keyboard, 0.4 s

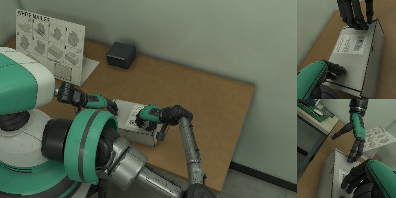R -73 984 694, -23 96 14, -82 -27 51, 13, tips 15 33 123, 21 62 125, 4 61 125, -13 63 121, -28 64 109. L -251 996 754, -3 100 -1, -90 -3 -44, 96, tips 15 12 123, 21 -106 124, 4 -111 124, -13 -107 122, -28 -103 103. Base. Camera 1094, -4 76 65, 100 6 0

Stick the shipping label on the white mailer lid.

R> d25 r6 w7 i3 q2 j5 z9 thumb 0 -5 1 index 0 4 0 middle 0 6 0 ring 0 4 0 little 0 5 0 L> d7 r16 s6 q1 middle 1 2 1
